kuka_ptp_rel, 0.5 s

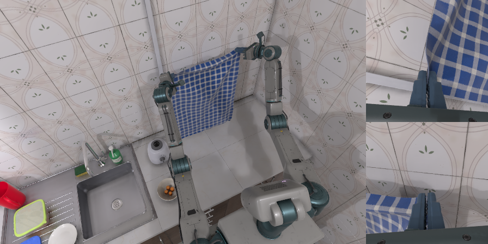R joints 82 22 60 42 -77 -22, 865 -400 1537, 90 33 -29, 34 -94 0, 2. L joints 77 -12 67 22 -72 -87, 863 8 1514, 80 -54 -26, -38 -13 -92, 2. Torso joints 857. Camera -10 277 2236, 60 -20 -77, -41 -91 -8

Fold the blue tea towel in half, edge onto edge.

R: PTP_REL {A1 -13.32, A2 4.83, A3 27.43, A4 -3.12, A5 -4.71, A6 16.37}
R: GRIP(1.7)
L: PTP_REL {A1 -8.60, A2 -0.53, A3 19.37, A4 5.72, A5 -13.41, A6 10.11}
L: GRIP(0.0)
